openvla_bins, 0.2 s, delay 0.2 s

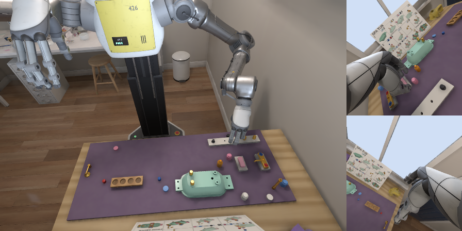R -264 -114 423, 5 69 72, 6 72 -69, 104, tips 9 -10 133, 25 112 135, 7 113 135, -11 113 131. L 266 96 795, 3 75 66, 25 -65 72, 32, tips 15 -26 134, 26 -75 135, 7 -75 135, -11 -44 71. Base. Camera 780, -5 -69 -72

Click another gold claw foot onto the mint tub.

128 128 128 128 128 128 255 128 128 128 128 128 128 128 128 128 128 128 128 153 122 148 127 115 114 79 128 128 128 128 128 128 128 128 128 128 128 128 128 128 128
